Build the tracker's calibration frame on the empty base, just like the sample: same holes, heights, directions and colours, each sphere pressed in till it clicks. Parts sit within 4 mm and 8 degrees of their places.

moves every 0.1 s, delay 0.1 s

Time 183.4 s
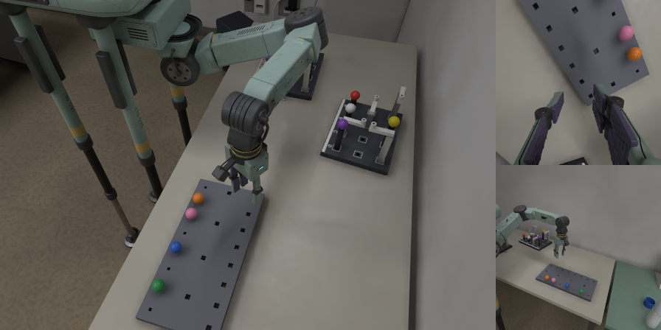C551 R499678378501600500432500574044e536625460

R452512475499483501500e489509456
R454512475500483501500e488512456
R454514475499483501500
R452517475499484500500
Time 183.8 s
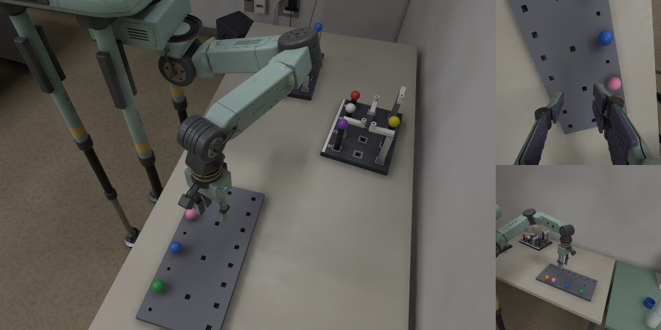C551 R477684366500600501414500552044e531627441

R455518477499484500500
R463521480499486500500
R470523483499489500500
R482523490500494501500
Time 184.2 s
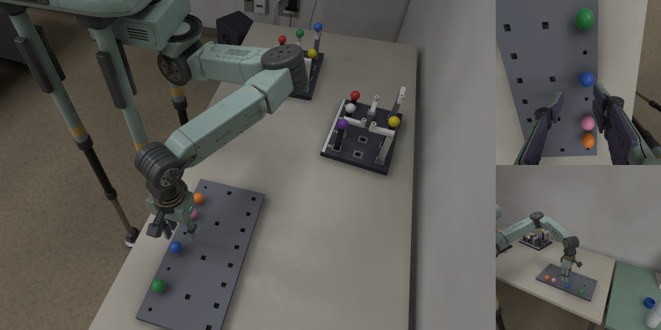C551 R458692357501600500405501532044e521627424

R494521496
R500513500
R500504501499500500500
R500500500
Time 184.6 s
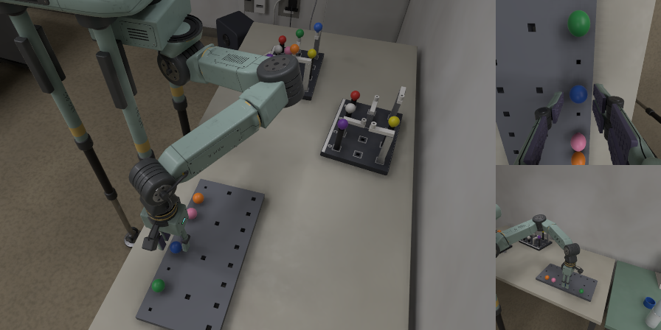C551 R455700355500600501404500528044e518631419

hold
R501501499
R500506499
R500511500
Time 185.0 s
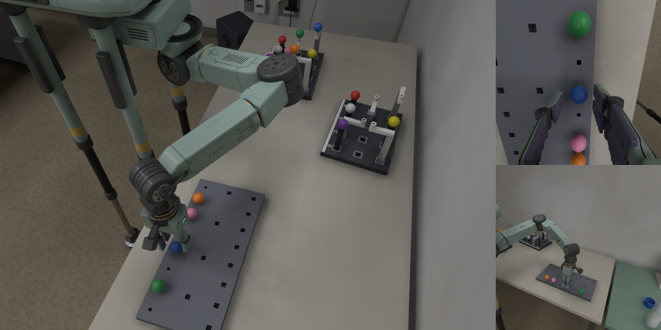C551 R455700355500600500404500528044e518631420

R500512500
R500509500
R500505500
hold
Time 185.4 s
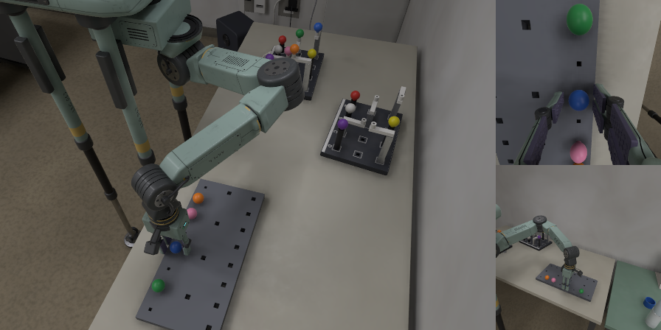C551 R455704355500600500404500528044e519633419

hold
R500500500500500500460
R500500500500500500460
R500500500500500500460
R500500500500500500462
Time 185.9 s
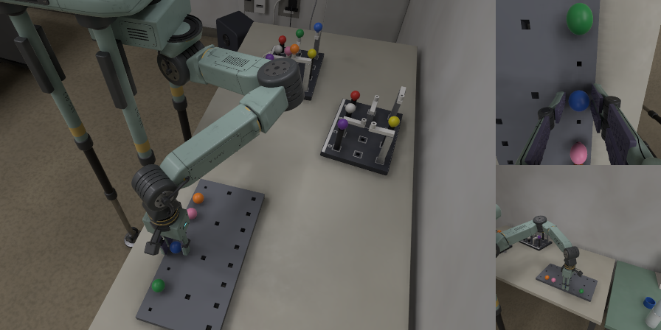C551 R455704355500600500404500528035e519633419

hold
hold
hold
hold
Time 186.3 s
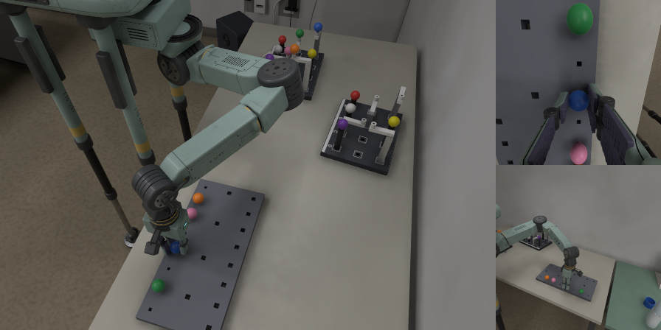C551 R455704355500600500404500528027e519633419

R500498500
R500490501
R502482502
R510477507
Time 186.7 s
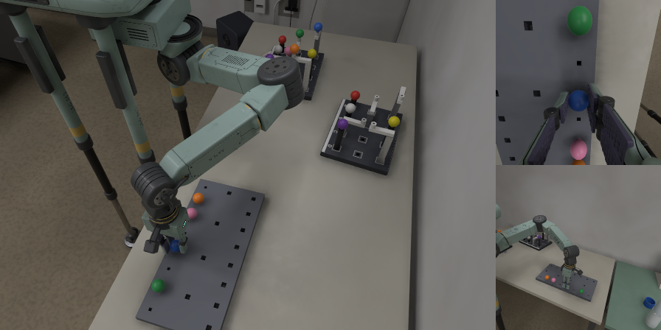C551 R455702355500600500404500528027e519632419

R520476513
R531476521500501500500
R537478526
R541481528501501500500
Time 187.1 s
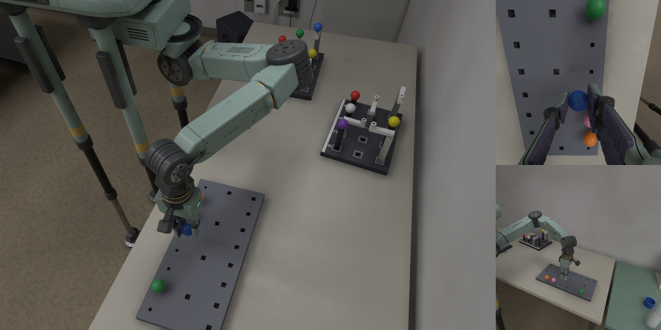C551 R466691362500600499404500529027e524627428

R542483529
R543484529501501500500
R544485530
R543486529501501500500
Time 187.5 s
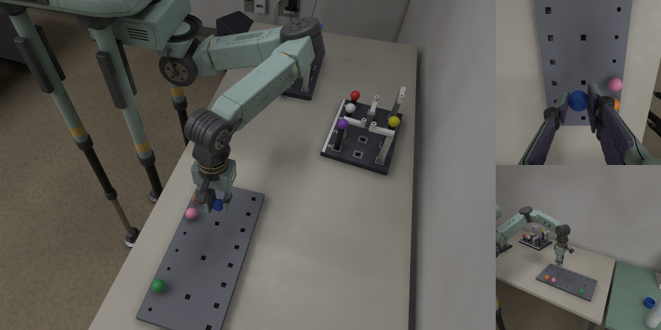C551 R484684374500600499405500530027e533625448

R543487529
R544487531501501500500
R543488530
R544488529500501499500e504507541
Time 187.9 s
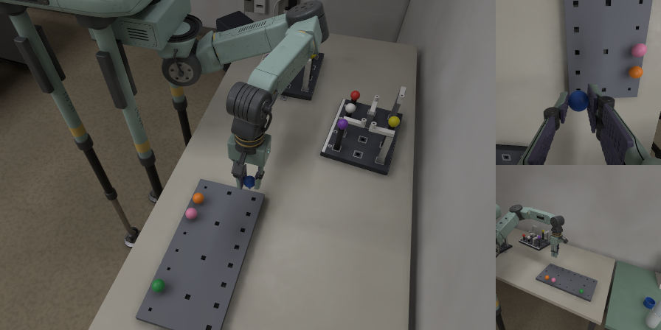C551 R503678387499600500405500531027e537625468

R545488530500501499500
R544489530501501500500
R545489530501501500500
R544489530
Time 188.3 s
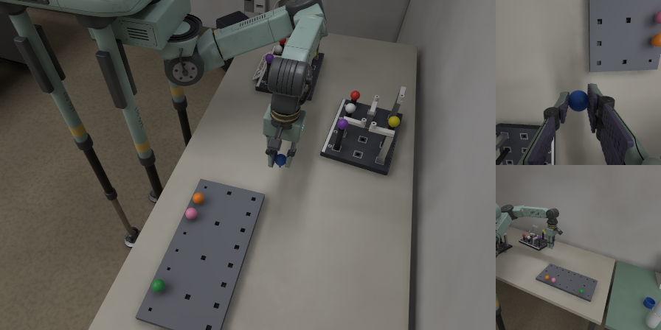C551 R522673400499600500406500533027e538629486

R545489531500501499500
R545490531e491496528
R545490530501501500500e488488526
R544489530
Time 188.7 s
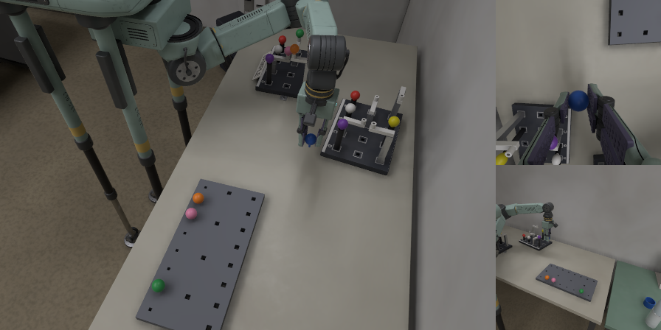C551 R541668413500600499406500534027e536630499

R544489530500501499500
R544490530500501499500
R545491530
R545491530501501499500
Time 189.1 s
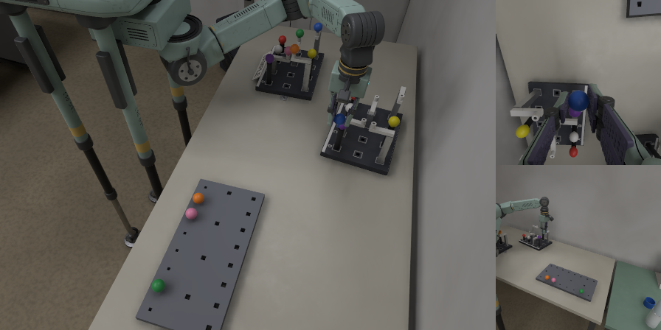C551 R560664426499600499407500535027e533628508

R545491530e495492505
R544491531500501499500e493486504
R545491531500501499500e496490500
R545492531
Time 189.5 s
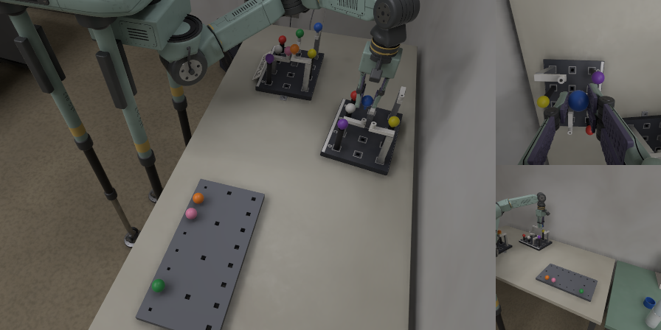C551 R580660439499600500407500537027e531626510

R545494529501501499500
R545496529501501499500
R543497528
R536500524500501499500
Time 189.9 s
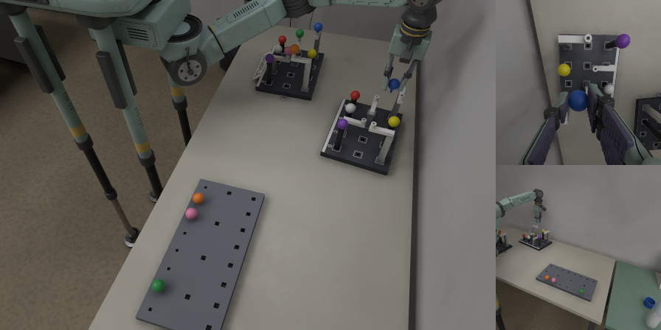C551 R599657452499600500408499538027e532625506

R528504518
R517511510
R508516504
R502512500
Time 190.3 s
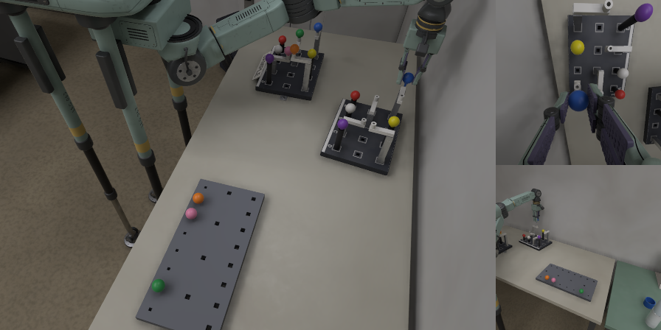C551 R609659459499600499408500539027e535627501

hold
R500500499
hold
R500501500
R500506500
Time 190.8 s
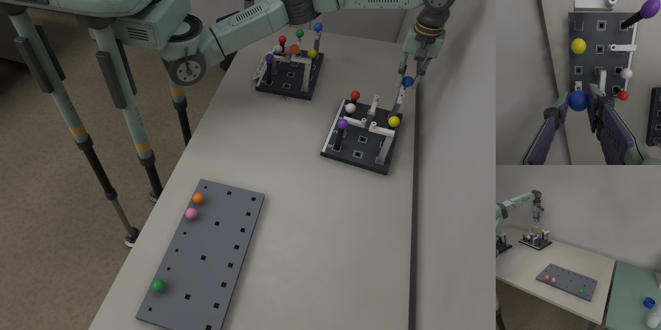C551 R610662459500600500408500539027e535628502

R500511499
R500511499
R500509500
R500507500
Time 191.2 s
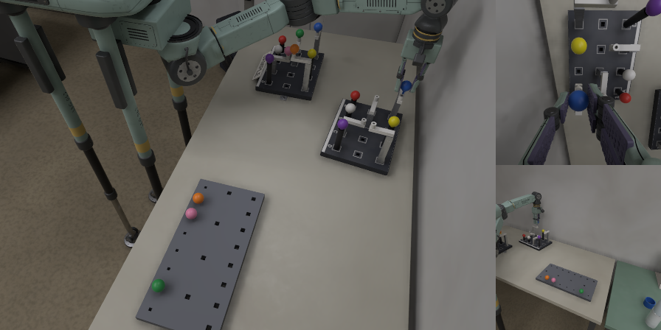C551 R610666459500600500408500539027e535630503

R500507500
R500505500
hold
hold
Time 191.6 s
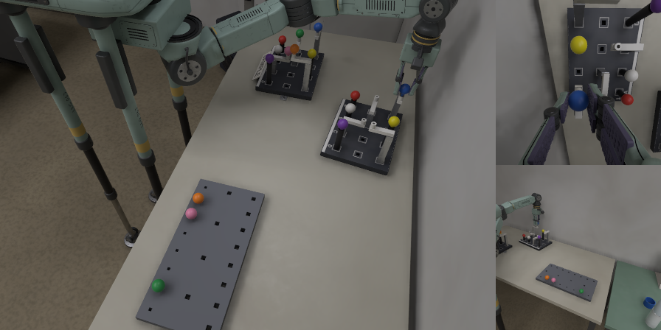C551 R610668459500600500408500539027e535631504

hold
R500503500
R500505500
R500507500
R500507500
hold
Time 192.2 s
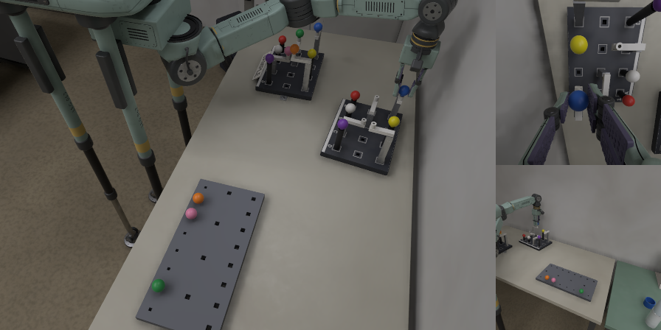C551 R610670459500600500408500539027e535632505

hold
hold
R501501501
R501499501500500500517
R500499500
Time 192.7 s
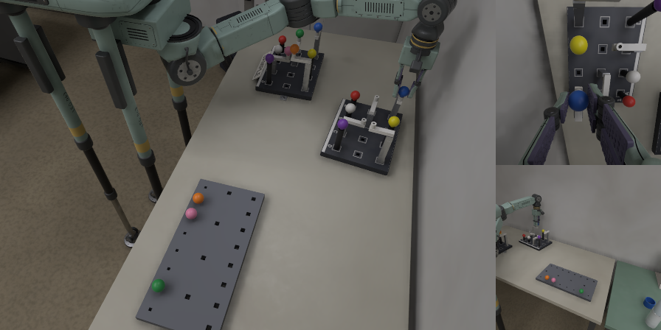C551 R610670459500600500408500539027e535632505

hold
hold
hold
hold
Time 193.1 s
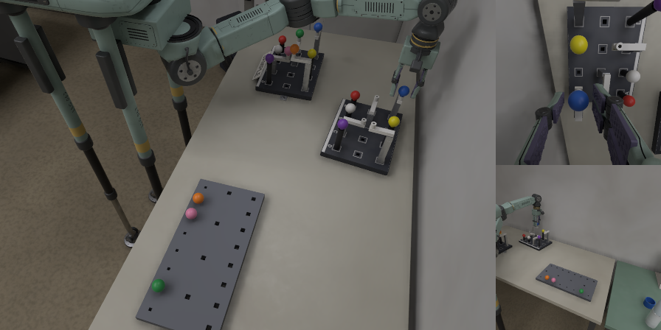C551 R610670459500600500408500539044e535632505

R500498500
R500491500
R498482499
R492474496
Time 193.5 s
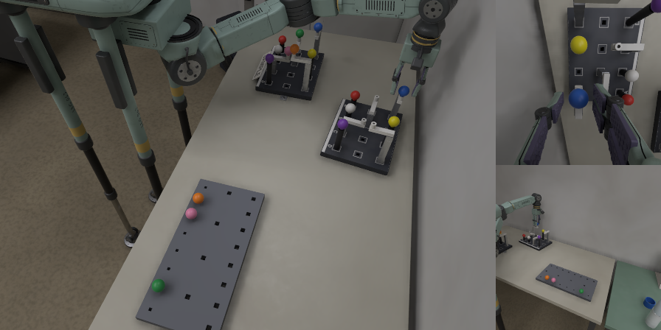C551 R610667459500600500408500539044e535631504

R484472492
R472479487
R462488482500499500500
R456498479
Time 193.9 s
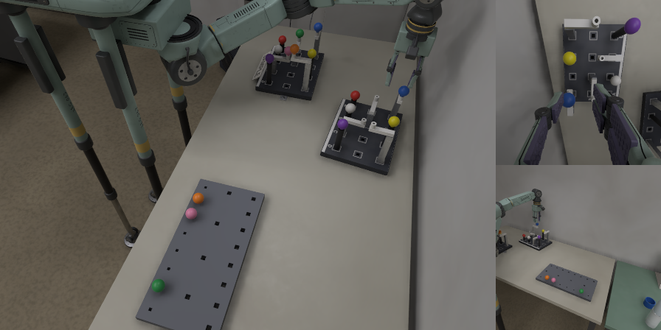C551 R600657454501600500408501539044e533626506

R453505477500499501500
R452510476
R451511477500498501500
R452511477
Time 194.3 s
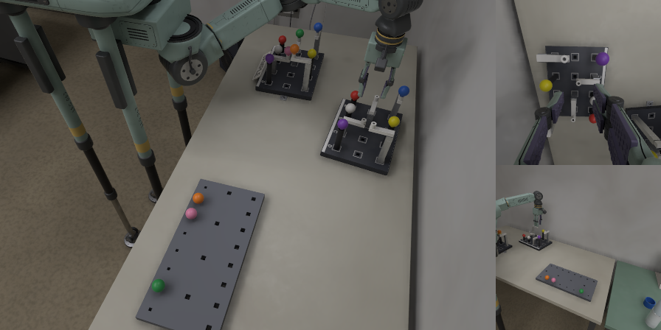C551 R580660445501600500407501537044e529625514

R452511477
R452511477499499502500
R451512476
R452512476500499501500
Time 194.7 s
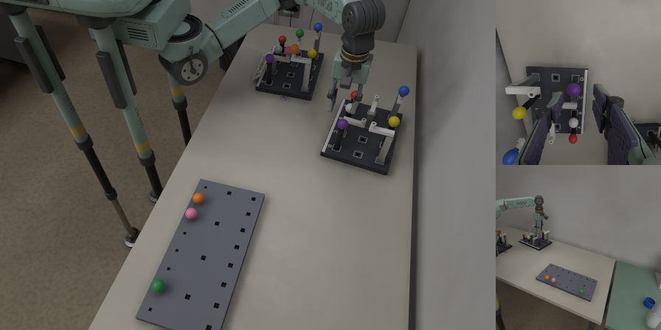C551 R559664435501600500407501536044e527624517

R452511476500498501500
R451511476
R451511476499499501500
R452511476499499501500
